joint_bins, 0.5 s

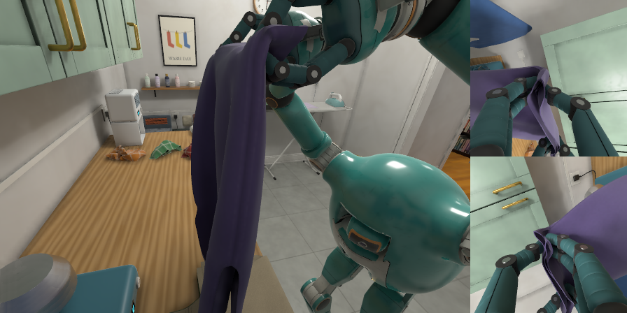R joints 162 49 -71 82 55 -98 -98, 572 -68 1427, 97 -15 -20, -15 32 -94, 0, tips 0 -11 145, 12 3 146, -12 4 146. L joints 158 52 -64 78 -119 81 34, 600 50 1447, 97 -14 -19, 14 -32 94, 0, tips 0 -6 141, 12 -22 146, -12 -21 145. Torso joints 371. Base. Camera 728 252 1433, -42 -79 -44, -89 45 3

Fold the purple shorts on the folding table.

121 124 141 127 118 122 123 0 128 128 128 128 128 128 128 128 128 120 125 144 129 118 136 124 0 128 128 128 128 128 128 128 128 128 129 128 128 128
